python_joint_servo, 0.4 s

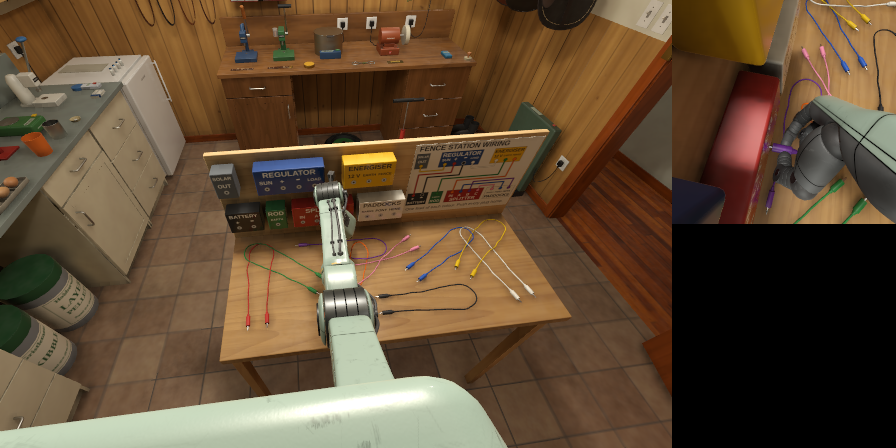R joints -89 45 49 -8 -79 111, 98 758 97, -44 44 -78, 83 -14 -54, 0, tips 21 43 128, 26 68 131, 8 53 77, -13 50 68. Torso joints 755. Base. Head 83 48. Camera 40 78 874, 8 66 -74, 99 -12 0
arm.servo_j([-1.554, 0.787, 0.858, -0.146, -1.371, 1.940])
arm.gripper.move(0.000)
arm.move_thumb(0.021, 0.043, 0.128)
arm.move_index(0.026, 0.068, 0.131)
arm.move_middle(0.008, 0.053, 0.077)
arm.move_ring(-0.013, 0.050, 0.068)
torso.move(0.755)
base.move(0.000, 0.000, 0.000)
head.move(1.452, 0.839)

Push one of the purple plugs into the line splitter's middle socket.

arm.servo_j([-1.556, 0.813, 0.809, -0.147, -1.345, 1.942])
arm.gripper.move(0.001)
arm.move_thumb(0.024, 0.058, 0.120)
arm.move_index(0.028, 0.052, 0.122)
arm.move_ring(-0.013, 0.051, 0.068)
